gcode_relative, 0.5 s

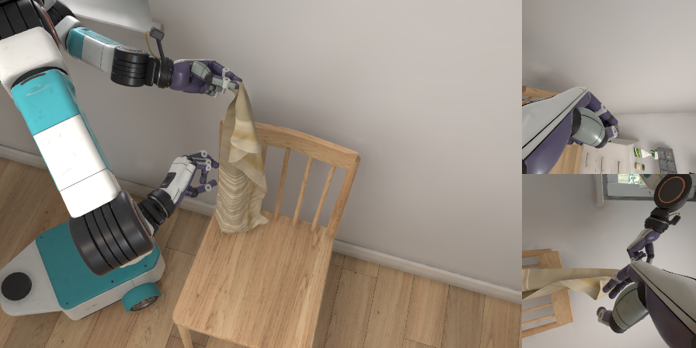R 267 -331 1034, 84 -12 -52, 40 78 48, 25, tips 15 28 122, 24 69 123, 6 67 122, -9 32 78, -18 32 70. L 374 -241 1190, 52 -85 7, -73 -39 56, 0, tips 16 -40 123, 23 -52 120, 8 -49 124, -8 -28 64, -17 -31 56. Camera 41 -901 2142, 26 41 -88, 88 -48 3

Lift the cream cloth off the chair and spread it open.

T1 G91 G1 X4.4 Y28.0 Z-6.2 A-14.0 B-10.8 C-0.9 S24.2
T1 M100 (thumb) 0.0 1.7 0.2
T1 M100 (index) -0.5 -3.1 0.4
T1 M100 (middle) -0.6 -0.7 0.3
T1 M100 (little) 0.1 -0.5 -1.1
